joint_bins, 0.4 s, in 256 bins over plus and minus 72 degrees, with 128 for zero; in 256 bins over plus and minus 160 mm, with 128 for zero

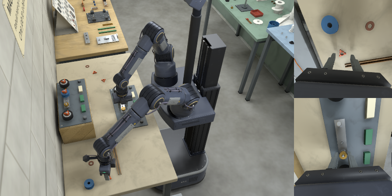R joints -63 54 -37 103 19 44 111, 389 38 44, 0 0 -100, -100 1 0, 29. L joints 15 47 -16 65 -7 61 -38, 552 445 42, 0 0 -100, -28 -96 0, 48. Torso joints 530. Camera 551 1184 1304, -18 -68 -71, -97 26 0

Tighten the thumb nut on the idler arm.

129 128 129 127 127 128 127 79 128 128 128 128 128 128 128 111 128
